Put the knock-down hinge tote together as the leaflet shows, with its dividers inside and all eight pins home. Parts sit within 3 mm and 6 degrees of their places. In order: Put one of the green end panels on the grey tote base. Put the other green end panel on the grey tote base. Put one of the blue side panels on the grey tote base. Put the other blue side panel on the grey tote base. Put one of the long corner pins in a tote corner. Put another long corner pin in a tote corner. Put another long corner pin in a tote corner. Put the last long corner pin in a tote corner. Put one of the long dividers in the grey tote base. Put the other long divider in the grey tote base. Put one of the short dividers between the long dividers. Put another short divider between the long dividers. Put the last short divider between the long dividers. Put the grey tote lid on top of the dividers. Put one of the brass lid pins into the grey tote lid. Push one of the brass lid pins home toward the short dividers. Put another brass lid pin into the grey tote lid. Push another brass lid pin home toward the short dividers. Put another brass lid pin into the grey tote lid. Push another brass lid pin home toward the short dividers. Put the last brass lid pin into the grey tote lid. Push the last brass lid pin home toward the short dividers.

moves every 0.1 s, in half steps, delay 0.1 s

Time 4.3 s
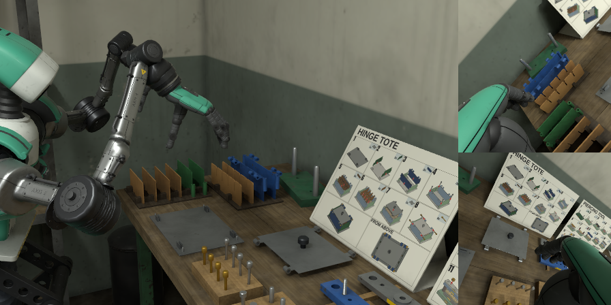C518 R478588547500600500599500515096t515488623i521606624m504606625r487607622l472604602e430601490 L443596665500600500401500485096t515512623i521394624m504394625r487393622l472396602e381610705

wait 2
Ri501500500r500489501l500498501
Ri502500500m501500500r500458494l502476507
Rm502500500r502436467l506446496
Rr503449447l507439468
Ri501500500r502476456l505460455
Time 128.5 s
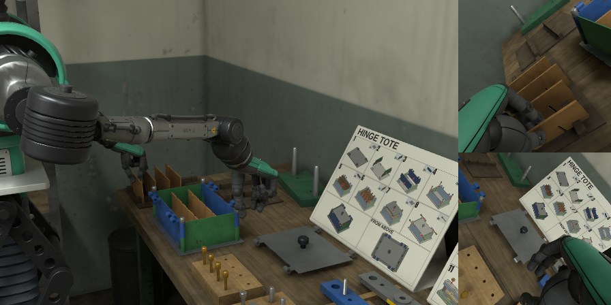C518 R507615518500600500565500576031t515524624i524570625m506570625r490540566l478539560e438548437 L423650657504600502409505459000t515462625i525447627m506447626r490460566l479461560e331555668

L500500500t501484494i497509496m500506496r500500497
L500494500t502483493i497510496m500507496l500500497
L500470500i497510496m499508497r500500497
L500442500r500500497l501499498
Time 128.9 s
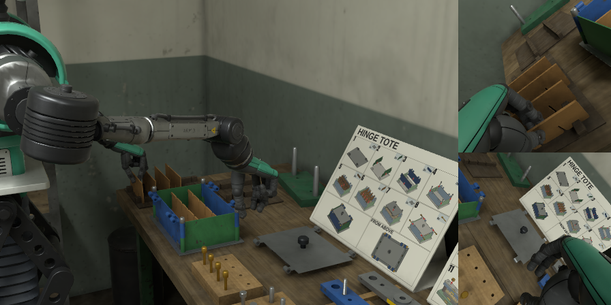C518 R507615518500600500565500576031t515524624i524570625m506570625r490540566l478539560e438548437 L423650657504600502409505459000t515461624i524448626m506447625r490460563l479460557e331555668

L501416498i497511496l501499498
L503402497500502500500m500507496r500500497l501499498
L512406482500508500500
L526424464500516500500t502483494i498510496r500499497l500500498
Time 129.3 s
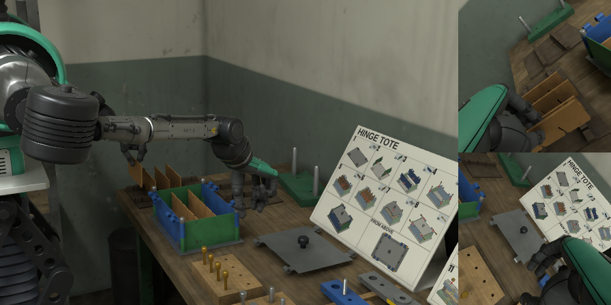C518 R507615518500600500565500576031t515524624i524570625m506570625r490540566l478539560e438548437 L424634657505600503409505459000t515461624i523448626m506448625r490460560l479460555e327545668

L543456443500528500500
L556484430498536501500r500499498l500500498
L558498423498538499500
L558500423499538498500
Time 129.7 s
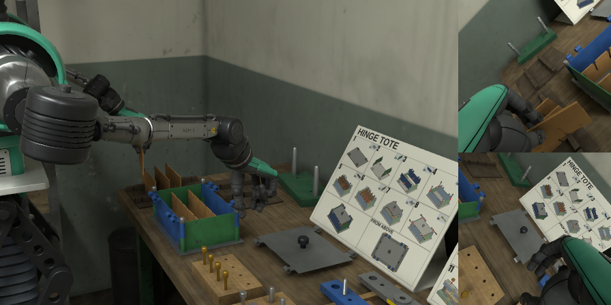C518 R507615517500600500565500576031t515524624i524570625m506570625r490540566l478539560e438548437 L432623646505600502403505477000t515461624i524449626m507447625r490459558l479459553e330548669

L558500421499538498500r499499499l500499499e561562503
L560500420499538498500e568556501
L562500420499538498500e574552497
L562500420499538498500
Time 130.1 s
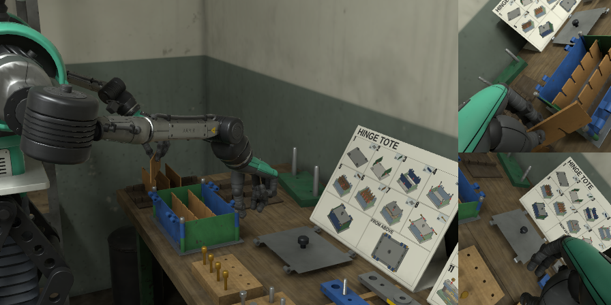C518 R507615518500600500565500576031t515524624i524570625m506570625r490540566l478539560e438548437 L445623629506600500400506505000t515461624i524449626m507447625r490458557l478459551e343561669

L560500420499538498500
L558500421499538498500
L558500421499538498500
L558500421499538498500
